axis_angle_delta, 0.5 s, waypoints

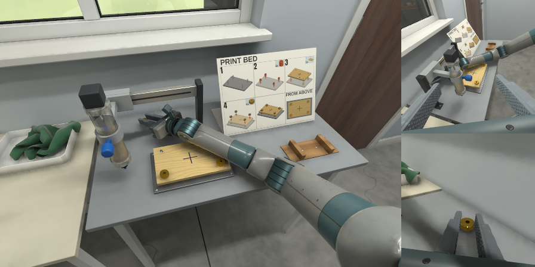R 822 52 30, 74 61 -28, 64 -77 1, 27. L 403 306 392, 37 -82 -44, -91 -41 0, 110. Base. Head -14 44. Camera 135 -24 573, 70 -17 -70, -24 -97 0

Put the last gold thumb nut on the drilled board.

right position: -9.4 0.3 3.5; rotation: -0.36 0.27 0.89 14.1; gripper: 0.0
left position: -0.3 0.5 -0.1; rotation: -0.96 -0.29 -0.03 0.4
base: -0.2 0.2 0.2
